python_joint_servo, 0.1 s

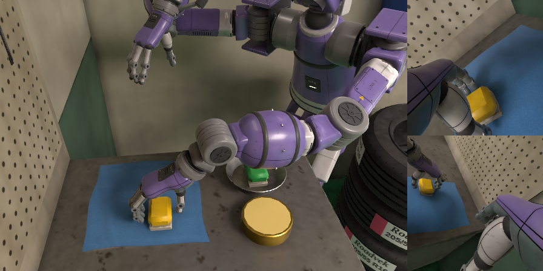R joints 117 57 -45 116 -107 105 -133, 503 -243 1077, 0 0 -100, 100 0 0, 96, tips 15 -12 123, 21 106 124, 4 106 125, -13 107 122. L joints 112 5 -65 46 70 -57 -11, 718 -43 888, 9 -3 -100, -70 71 -8, 66, tips 15 -6 124, 21 -87 126, 4 -87 125, -12 -88 122. Torso joints 329. Camera 1044 343 1484, -61 -49 -62, -62 78 0
right.servo_j([2.034, 1.002, -0.781, 2.022, -1.873, 1.833, -2.320])
right.gripper.move(0.096)
right.move_thumb(0.015, -0.012, 0.123)
right.move_index(0.021, 0.106, 0.124)
right.move_middle(0.004, 0.106, 0.125)
right.move_ring(-0.013, 0.107, 0.122)
left.servo_j([1.947, 0.091, -1.127, 0.803, 1.214, -1.001, -0.196])
left.gripper.move(0.066)
left.move_thumb(0.015, -0.006, 0.124)
left.move_index(0.021, -0.087, 0.126)
left.move_middle(0.004, -0.087, 0.125)
left.move_ring(-0.012, -0.088, 0.122)
torso.move(0.329)

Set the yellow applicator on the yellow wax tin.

left.servo_j([1.948, 0.090, -1.127, 0.800, 1.215, -1.001, -0.198])
left.gripper.move(0.063)
left.move_thumb(0.015, -0.009, 0.124)
left.move_index(0.021, -0.085, 0.126)
left.move_middle(0.004, -0.084, 0.125)
left.move_ring(-0.012, -0.086, 0.122)
